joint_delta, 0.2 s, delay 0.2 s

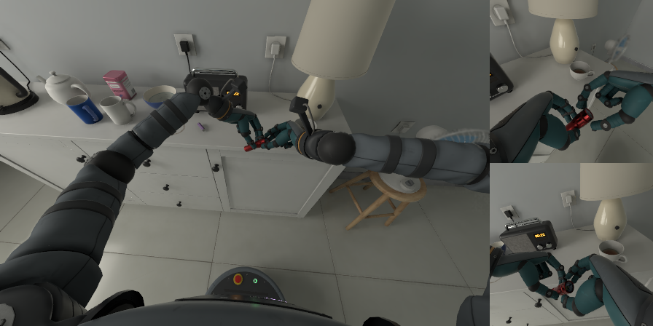R joints 99 49 -107 122 -143 48 -45, 490 -33 113, 20 70 -69, 94 -33 -6, 29, tips 15 24 124, 24 69 126, 7 69 126, -10 40 66, -21 39 59. L joints 69 28 -57 78 86 -71 29, 503 0 89, -40 -43 -81, -87 45 19, 16, tips 15 -31 124, 23 -62 126, 6 -62 125, -10 -43 56, -22 -41 51. Torso joints 633. Camera 130 6 467, 61 5 -79, 8 -100 0

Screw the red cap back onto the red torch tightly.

R521487490499527520522489t500505499i500494500m500494499r500500500l500500500 L490508505517497515515485t503478492i498512496m499509496r500500500l500500500
